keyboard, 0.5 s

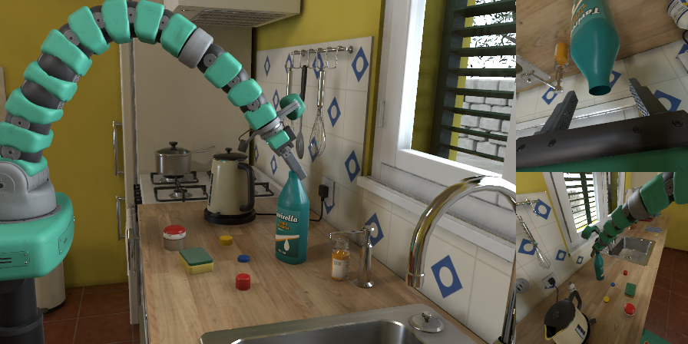R 110 249 1147, 57 82 7, -13 1 99, 80. Camera 496, 1 22 98, 100 -3 0

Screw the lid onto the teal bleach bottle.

> a61 r25 s14
